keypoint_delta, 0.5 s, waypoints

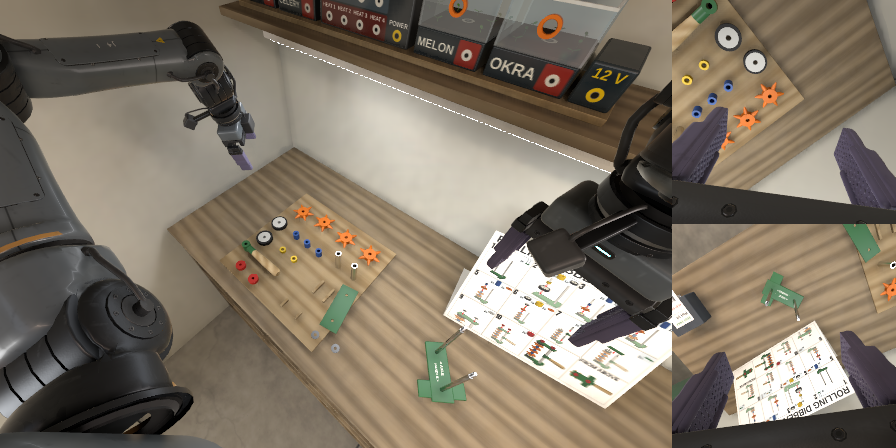R 226 291 130, 0 100 0, -53 0 85, 94. L -239 479 623, 7 97 24, -3 -24 97, 94. Base. Camera 837, 0 79 61, 100 0 0

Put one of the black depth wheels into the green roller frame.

R500500500500499500500500500 L485683502540476518422500557 B500500500
